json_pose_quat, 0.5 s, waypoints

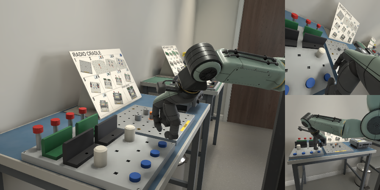R 386 -156 876, -1 0 -100, -8 -100 0, 18, tips 22 31 129, 23 82 130, 8 52 90, -13 48 80. Base. Camera 737 384 1157, -44 -87 -24, -90 44 5
{"arm": {"position": [0.386, -0.156, 0.876], "rotation": [0.000, 0.999, -0.039, -0.003], "gripper": 0.018, "thumb": [0.022, 0.031, 0.129], "index": [0.023, 0.082, 0.130], "middle": [0.008, 0.052, 0.090], "ring": [-0.013, 0.048, 0.080]}, "base": [0.000, 0.000, 0.000]}

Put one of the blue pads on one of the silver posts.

{"arm": {"position": [0.387, -0.154, 0.844], "rotation": [-0.002, 0.999, -0.044, 0.001], "thumb": [0.022, 0.030, 0.129], "middle": [0.008, 0.053, 0.090], "ring": [-0.013, 0.048, 0.079]}}
